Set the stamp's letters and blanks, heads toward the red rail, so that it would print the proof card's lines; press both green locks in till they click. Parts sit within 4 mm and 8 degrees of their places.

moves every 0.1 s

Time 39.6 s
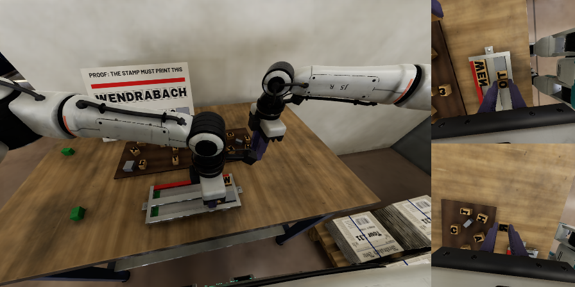C546 R535601334500600500519500402029e601525299 L497610297500600500518500402029e422529294

L501506501
L502504501
L503502501500500500514
L502501500500500500508
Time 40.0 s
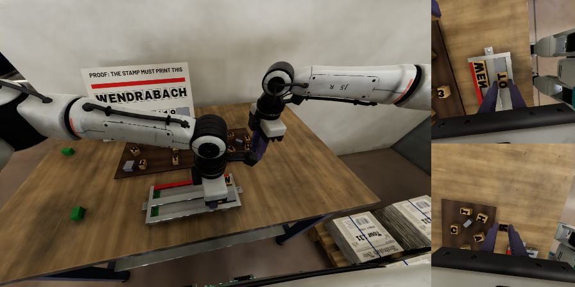C546 R535601334500600500519500402029e601525300 L497611298500600500518500402029e424530294

L501501500
hold
hold
hold
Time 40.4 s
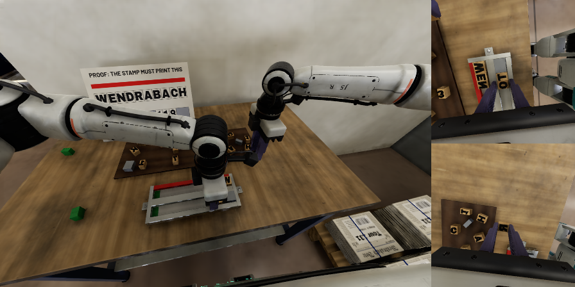C546 R535601334500600500519500402029e601525299 L497611298500600500518500402037e424530294

L500498500
L500490500
L500481501500499500500
L497479506500493500500e495485497
